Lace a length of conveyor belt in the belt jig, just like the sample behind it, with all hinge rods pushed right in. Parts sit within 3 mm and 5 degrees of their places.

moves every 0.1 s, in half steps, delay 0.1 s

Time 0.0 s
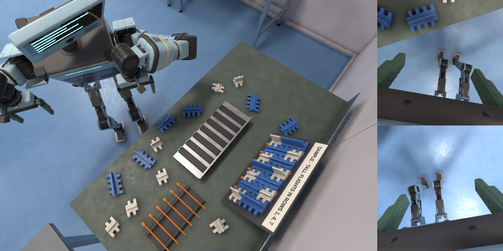C565 R342693349500600501406500467110e274673341 L446688372500600500405500468110e494668421

hold
R500494500 L500494500
R499480502e502484501 L499478502e497482501
R499462502498500499500e500466504 L499462502498500499500e497466503
R499450502e501454507 L499450502e494456504
R500456500e502460505 L500456500e495460502
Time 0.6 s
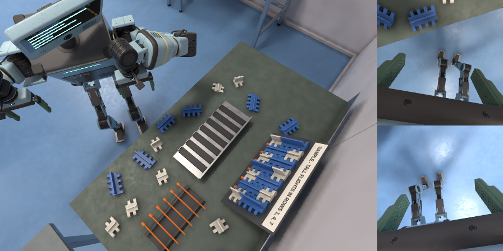C565 R342686349500600500406500467110e274667342 L446681373501600499405500468110e493662421

R500458500e502462505 L500458500e495460502
R501464498e500464504 L500464500e497464503
R500466500e500464504 L500468500e498464504
R500476500e495466506 L501478498e499466506
R501492498502500501500 L502492496502500501500
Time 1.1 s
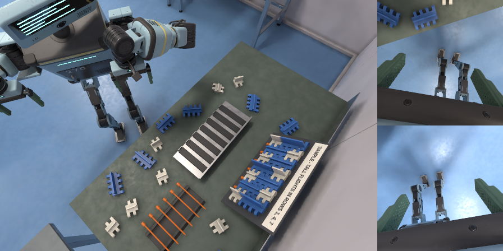C565 R342676349500600500406500467110e274657344 L446671372501600499405500468110e492651422

L501502498
hold
R500498500
hold
hold
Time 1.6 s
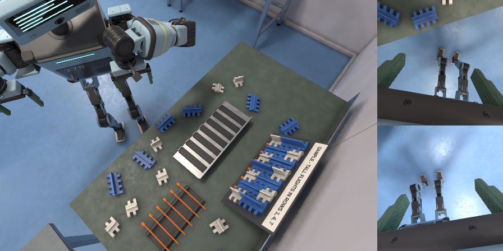C565 R342677349500600501406500467110e274657343 L446671372500600500405500468110e492651422

B502502501
B504506502
B507511503
B509515504
B512518506
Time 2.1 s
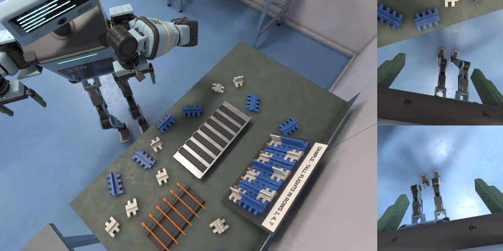C565 R348677347500600501406500466110e280657342 L451671372500600500406500467110e497651422

B515522507
B517525508
B518528509
B520531510
B522534511
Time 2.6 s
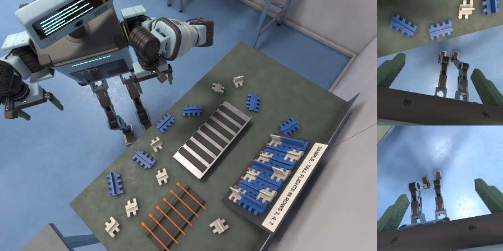C565 R368677343500600501407500463110e300657335 L470671371500600500407500464110e515651423

B523535512
B524536512
B524537512
B525539512
B525539513
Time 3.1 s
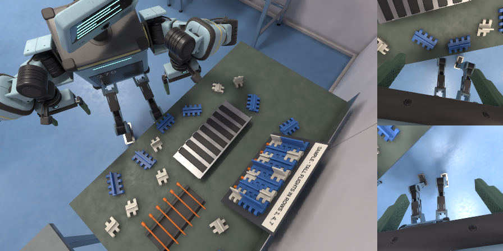C565 R396677338500600501409500459110e329657327 L497671371500600500408500460110e539651424

B525539512
B525538512
B524536512
B523535512
B522533511
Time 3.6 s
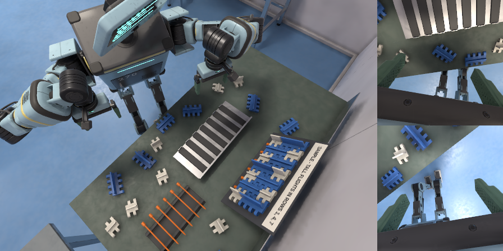C565 R428677334500600501411500455110e358657320 L527671372500600500410500455110e564651427

B520531510
B518528509
B517526508
B515522507
B512518506
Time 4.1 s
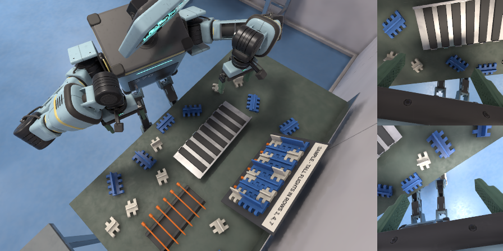C565 R446676333499600501412500452110e380657316 L545671373500600500412500453110e582651430

B509514505
B507510503
B504506502
hold
hold
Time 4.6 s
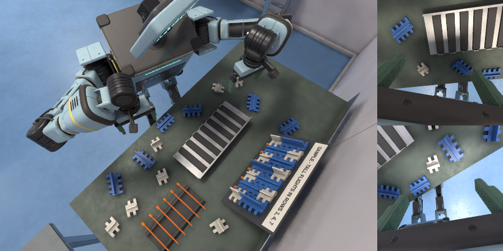C565 R453677332499600501413500451110e387657315 L551672373500600500412500452110e588651431

hold
hold
hold
hold
hold
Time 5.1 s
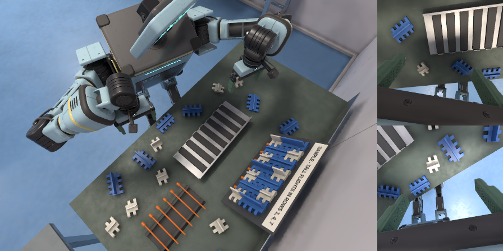C565 R453676332500600501413500451110e387657315 L551671374500600500412500452110e588651431

R499502497500500500460 L497502501500498500460
R494508489500504500460e485496504 L490508502500494500460e499492506
R490518474500512500460e469492510 L478520505500486500460e499482513
R479534449500522500460e450492515 L454538510500472500460e494472517
R472548426500530500460e438494521 L433556514500458500460e493478506
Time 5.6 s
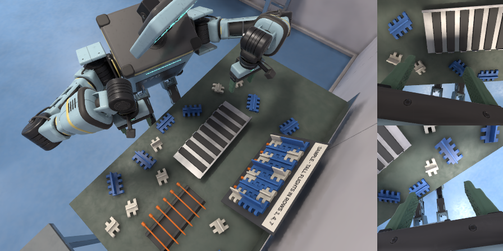C565 R451681326499600501409500459063e380656317 L546676375500600500418500442066e587648433

R465560407500538500461e440498521 L416570517500448500460
R462564400498540499500e450516515 L409578518500444500472
R462566400498540499500e462532507 L408582520500442500500
R462568400500542500500e474534504 L405582521499440502500e482506448
R462568400500542500500 L408580520499440502500
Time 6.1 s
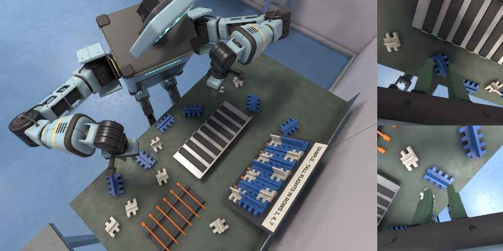C565 R441698300499600502400500494024e369660320 L522697380501600500458501409024e583646425

R463566398498542499500 L413578518499440502500
R462566400498542499500 L430570515499440502500
R460568399499542502500 L445566510499444502500
R464566400499542502500 L455568508499464502500e471510452
R465566401498544499500 L459578508e470520449
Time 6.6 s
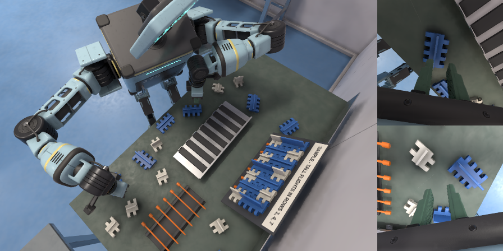C565 R430716273499600502406499533024e369668319 L504716384500600500505500400024e575648410

R467562408498548499500 L469584506500496500500
R470560416497550501500 L478586505
R475554428497536501500 L488566503
R479552438500520500500 L495546502
R486544454 L500524500
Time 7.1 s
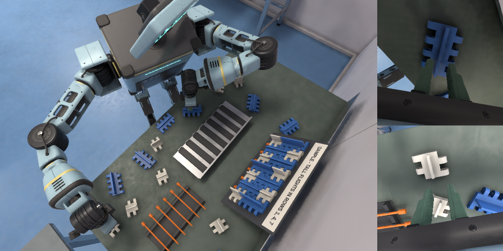C565 R421733251499600502423498564024e378674315 L499736386500600501507501400024e571657400

R494534473
R499520488
hold
hold
hold
L499504502499502502500
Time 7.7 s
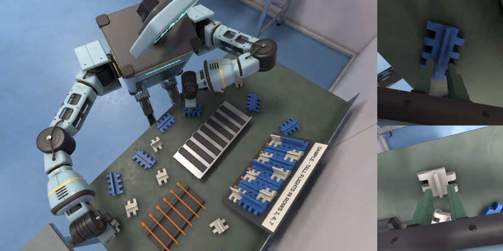C565 R421736248499600501423499564024e381676314 L499736386500600501507501400024e571658400

L499508502
L499510502
L499512502
L500512500
L500512500
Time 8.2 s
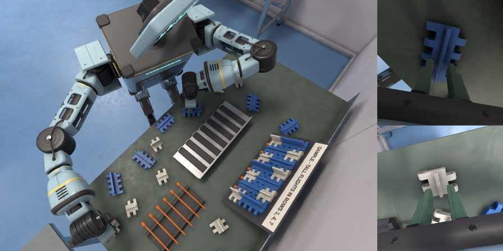C565 R421736248499600501423499564024e381676314 L498738386499600500506500400024e571660399

L500508500
L500504500
hold
L500500500500500500476
hold
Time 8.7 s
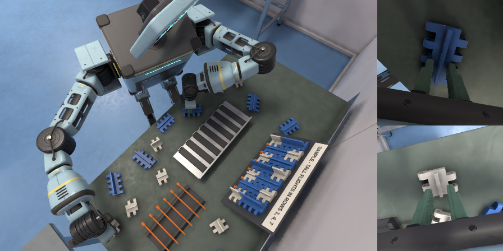C565 R421736249499600501423499564024e381676314 L498740386499600500506500400024e571661399

hold
hold
hold
hold
L500482500e500484504
L503460497e501466513
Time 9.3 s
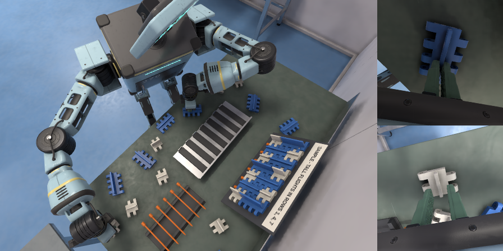C565 R421737249499600501423499564024e381676314 L498739386499600501506501400005e571660399

L519432491
L536418488500504500500
R503492499498500499500 L550426481500522500500
R502500501 L559458480502542501500
L574476472500556500500e539510555
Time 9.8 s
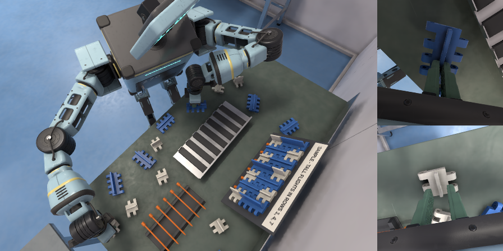C565 R421736249500600501423499564024e381677314 L507723383499600500495500400005e579653412

L585488466498562499500e540516557
L588496465499566497500e534520550
L582502469501564498500
L569504474501550498500
L558508478500532500500
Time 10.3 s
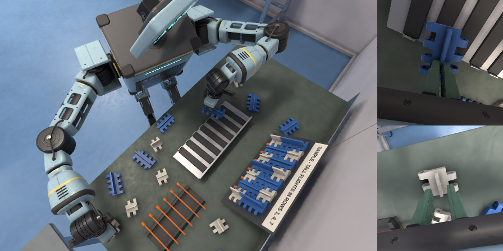C565 R421736249499600501423499564024e381676314 L529721374499600500442500418005e587658425

L540516483498516499500
L525520489
L511514496
L503504499
hold
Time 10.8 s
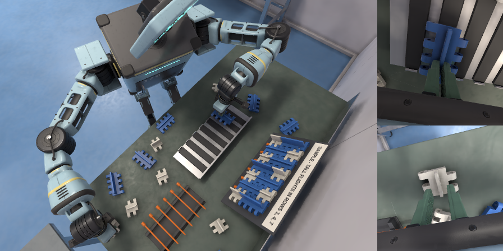C565 R421736249499600501423499564024e381676314 L536724371499600500434499425005e589661427

hold
R500502500 L500500500
R501506498 L499504502502502501500
R501508498 L499508502
L499508502
R500502500 L500508500
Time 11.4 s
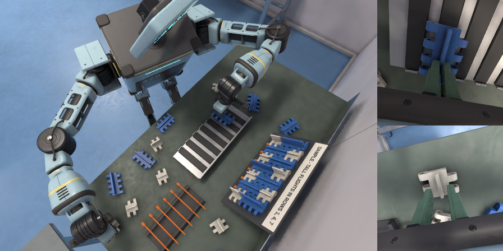C565 R421738248499600501423499564024e381677314 L536725371499600501433500426005e589662427

R500504500 L500508500
R500506500 L500510500
R500508500 L500510500
R500508500 L500508500
R502508501 L500508500
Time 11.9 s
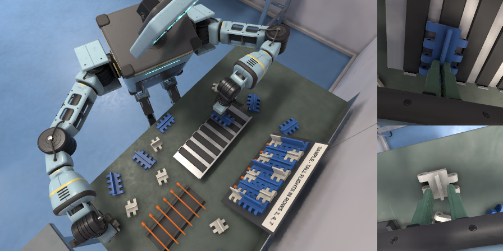C565 R421739248499600501423499564024e382677314 L536728371499600500433500426005e589663426

R502508501 L500508500
R500508500 L500508500
R500506500 L500508500
R500504500
L500502500
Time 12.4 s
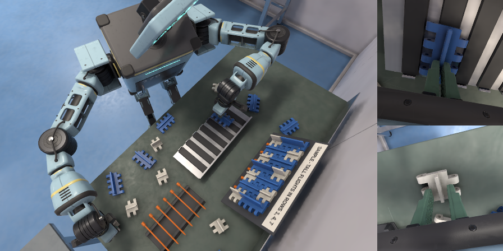C565 R421741248499600501423499564024e382678314 L536730371499600500433500426005e589664426

R500502500500500500476 L500500500500500500515
hold
R500500500
hold
hold
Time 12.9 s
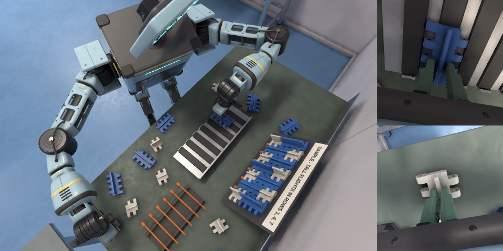C565 R421741248499600501423499564005e382678314 L536730371499600500433500426020e589664426

hold
R502482501 L502486501
R508462506e498492499 L507470503e502482514
R530444522e495476502 L527468514500496500500e509482535
R549440537500496500500 L544478524500488500504e517492554
R559450544500478500500 L544488524500470500500
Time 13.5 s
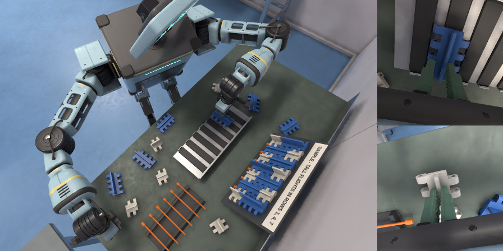C565 R429729254500600500421499561005e381674314 L543724375499600500439499421024e591662433

R563470546500460500500 L532496517500450500500
R575488553502452501500 L527502512500440500500
R591490565500448500500 L529504513500436500500
R604490575500448500500 L534506517502434501500e507500534
R606492576500450500500 L539508522502436501500
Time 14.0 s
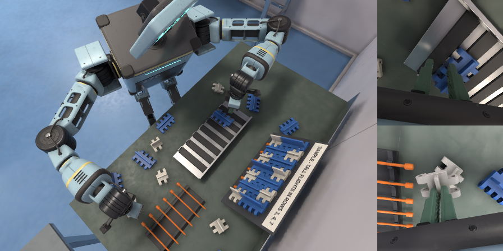C565 R449726269499600500403499524005e386672313 L550725378498600500485500401024e593663442

R604494575502452501500 L543508521501436498500
R604494575502454501500e564490494 L547512523501436498500
R606492576501454498500 L548512524500436500500
R604492575501452498500 L549512527500436500500
R605494578500452500500 L546512525500436500500
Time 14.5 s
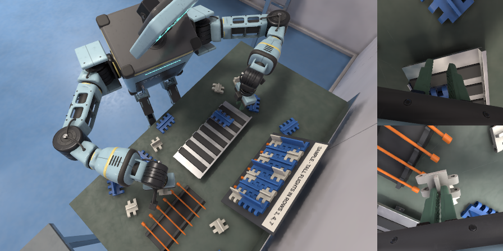C565 R480724291499600501403499475005e404670311 L564728385499600500549501413024e595666454

R604492575500452500500 L543512521501436498500
R604492575500452500500 L540510518501436498500e499506530
R601494572500452500500 L534508517500438500500e498504528
R593494566500448500500 L528508515500438500500e499504526
R581496558501446498500 L528510515500438500500e498506523
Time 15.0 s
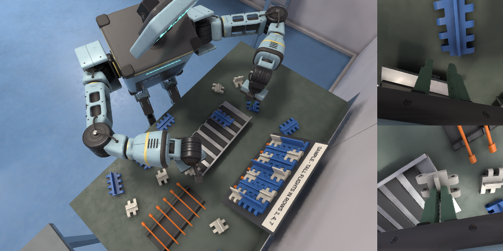C565 R507722311499600500425499434005e429669316 L573730390499600500590501456024e595668463

R571500552501462498500 L534512517501450498500
R562508548500480500500 L541518521501468498500
R546512534 L538522519500484500500
R525518518 L528524515
R509514504 L515516507
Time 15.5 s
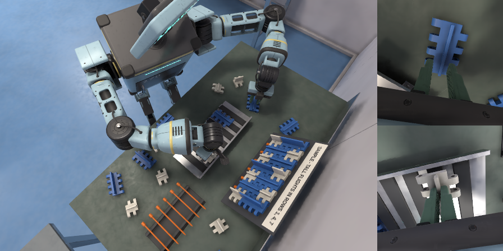C565 R519724320499600500435499424005e442670321 L582735394499600500597501476024e595672469

R500506500
hold
hold
hold
R500502500 L497502501
R498506499502500501500 L497506501
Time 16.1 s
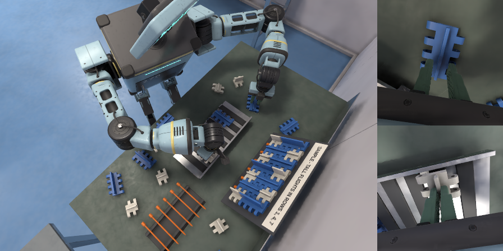C565 R519725320499600500435500424005e442671321 L582736395499600500597501476024e595672470

R500510500 L499506502498498499500
R501510498 L500504500
R500508500 L500504500500500500500
R500508500 L500506500
R500510500 L500506500
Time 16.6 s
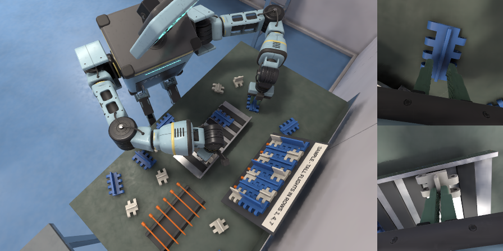C565 R519727320499600501435500424005e442672321 L582737395500600499597500476024e595672470

R500510500 L500506500
R500508500 L500506500
R500508500 L500508500
R500510500 L500508500
R500510500 L500506500
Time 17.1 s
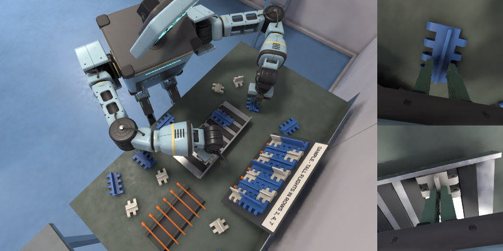C565 R519730320499600501435500424005e442674321 L582739395500600500597500476024e595673470

R500506500 L500504500
R500502500 L500504500
hold
hold
R500502500500500500515 L500500500500500500476
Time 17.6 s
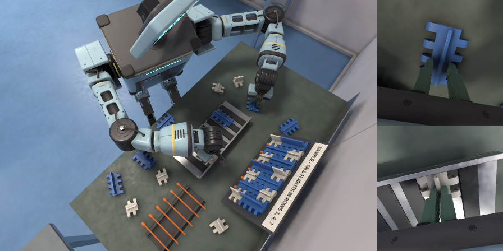C565 R519731320499600501435500424005e442674321 L582740395500600499597500476024e595673470

hold
hold
hold
hold
hold
R496482498 L498480499
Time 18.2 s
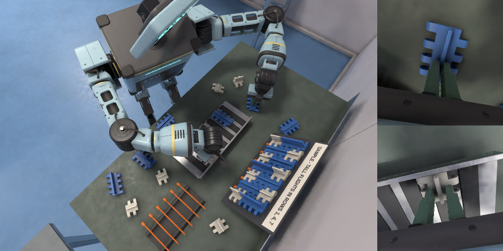C565 R519731320499600501435500424020e442674321 L582740395500600499597500476005e595673470

R490466493 L495458496
R468462479500502500500 L480432480
R448472466500508500504e447478476 L465418465500504500500e505464459
R445482462500528500500 L462434459500520500500e501462450
R451492467500552500500 L463460461502538501500
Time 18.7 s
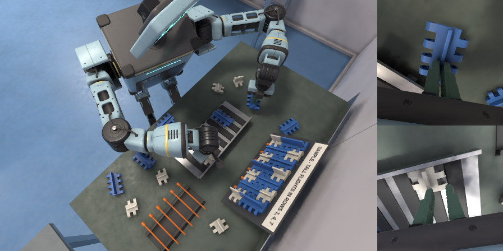C565 R511724314499600501431500427024e433669317 L577725390500600499596500473005e595667463

R449500466500564500500 L462480463502554501500
R439504460500566500500 L461486460500562500500
R422506450500566500500 L452490450498566499500
R412506443500566500500 L443494442500568500500
R409508439500568500500 L436496436500568500500e486482415
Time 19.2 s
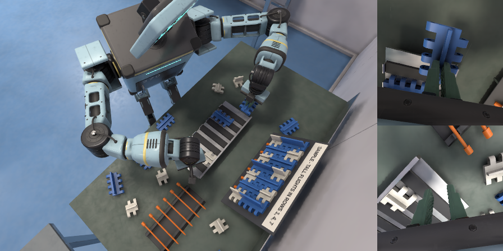C565 R491724301500600501401500485024e415670312 L564720376500600500564500423005e594663447

R410508438500568500500 L435496434500568500500e481482415
R409508439500568500500 L437498435500568500500e477488415
R410508442500566500500 L439500440499568502500e473490422
R411508440499566502500 L444498444499566502500e474496431
R411508440499568502500 L446498445498566499500e468498429
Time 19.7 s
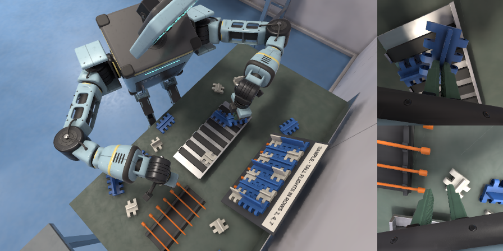C565 R467727285500600501412499547024e395671312 L547720359499600501505501400005e588660424

R417506445500566500500 L435498434498562499500
R425508451500566500500 L421498423500560500500
R441508460500566500500 L420498425500562500500
R451510467499562502500 L427500432498564499500
R449518466499542502500e475502506 L446506449497552501500
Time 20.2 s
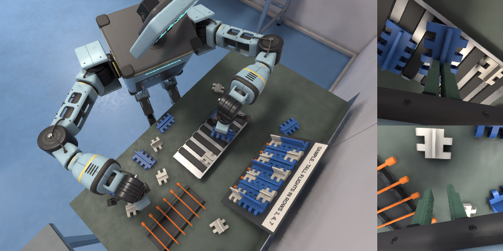C565 R450729273500600501450499587024e383672313 L530720342500600501454501411005e574661402

R444528464500522500500 L460510462499538502500
R456534471 L474520475500522500500
R475536482500502500500 L483524484
R493522492 L494518493
hold
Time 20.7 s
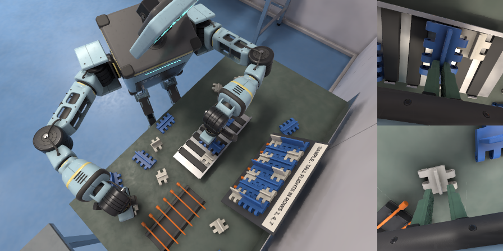C565 R439737266499600501464499593024e380675314 L521724334500600500434500425005e568664395

L500500500e499490502
Le499490502
hold
hold
hold
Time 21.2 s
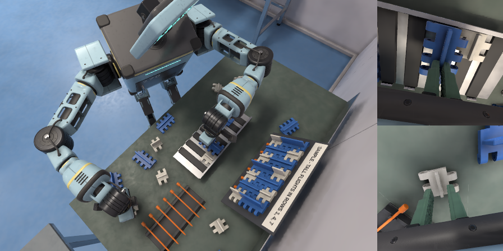C565 R439737266499600501464499593024e380675314 L521724334500600500434500425005e567663395

R499504502 L502502501
R497508501 L502504501502500501500
L500508500
R500502500 L498508499
R500502500 L500508500
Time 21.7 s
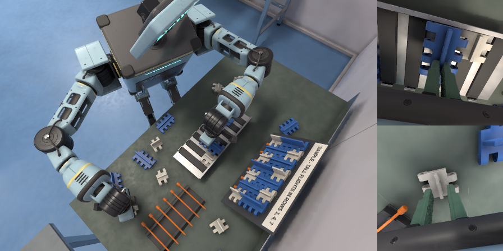C565 R439738266499600501464499593024e379676314 L521726334499600501434500425005e567664395

R500506500 L500508500
R500508500 L500510500
R502506501 L500510500
R502506501 L500508500
R500506500 L500508500
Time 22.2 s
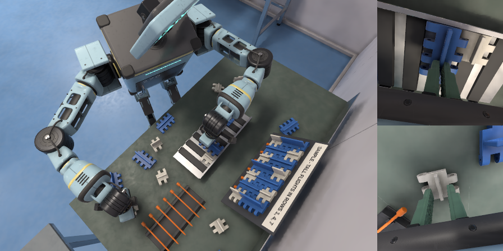C565 R439739267499600501464499593024e380677314 L521728334499600501434500425005e568665395

R500508500 L500510500
R500506500 L500508500
R500506500 L500506500
hold
R500502500500500500476 L500502500500500500515
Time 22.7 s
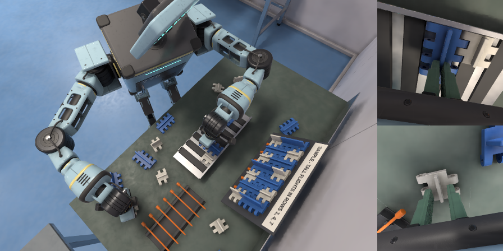C565 R439741267499600501464499593024e380677314 L521730334499600501434500425005e568666394

hold
hold
hold
hold
hold
R505482504 L502484501
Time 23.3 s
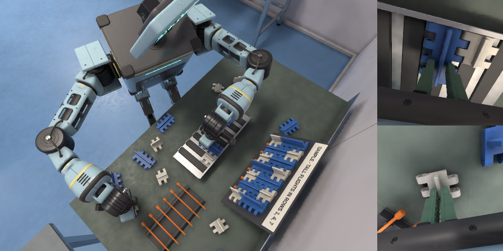C565 R439741267499600501464499593005e380677314 L521730334499600501434500425020e568666394

R512466512 L509468504
R529456533500496500500 L538460513
R542458552500490500500 L565464521500496500504
R544468553500470500500e510482498 L579476524500478500500
R539480544500448500500e512484499 L583488524500458500500
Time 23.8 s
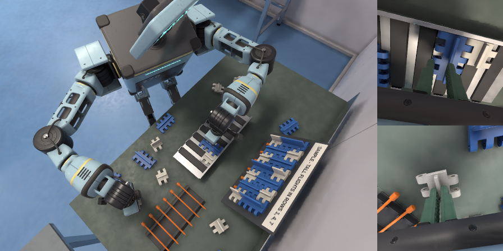C565 R446732275500600501458499591005e380673314 L531722337499600501436500423024e574663402

R545486551500436500500 L595498527500452500500
R558486566502434501500 L611502532500456500500
R570486579502434501500 L622504537500458500500
R577482587500432500500 L623500538501458498500
R578482590500432500500 L622502537501460498500
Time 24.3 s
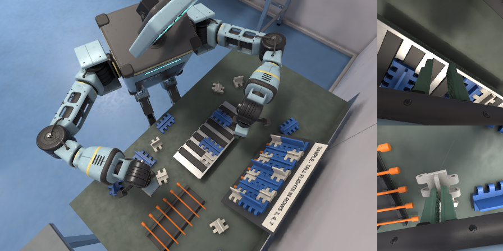C565 R461728292499600500414499552005e389671313 L559722346499600500473500404024e586664419

R576482589502434501500e562486493 L618502535500460500500e527502556
R578482590502434501500e568484495 L622502537500458500500e523500552
R578480590500432500500e575488499 L622500537500460500500
R580480591501432498500e580488503 L622500537501460498500
R578484590500434500500e580486507 L620504536501460498500
